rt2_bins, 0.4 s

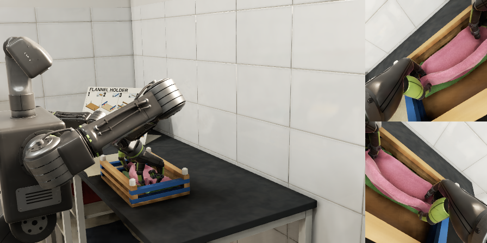R 415 70 42, 1 7 -100, 100 6 1, 23, tips 15 21 124, 15 74 125, 6 44 74, -10 40 66, -21 39 60. L 420 260 41, 1 -8 -100, -99 12 -1, 1, tips 16 -37 122, 16 -62 124, 7 -43 67, -10 -40 60, -21 -40 54. Base. Camera -138 -1168 549, 47 85 -21, 87 -49 -3

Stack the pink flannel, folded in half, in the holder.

0 128 128 128 128 128 128 228 129 136 126 129 122 127 128 128 126 128 128 126 128 128 126 128 128 128 128 128 128 242 128 130 129 128 126 129 128 128 130 128 127 128 127 127 129 128 128 128
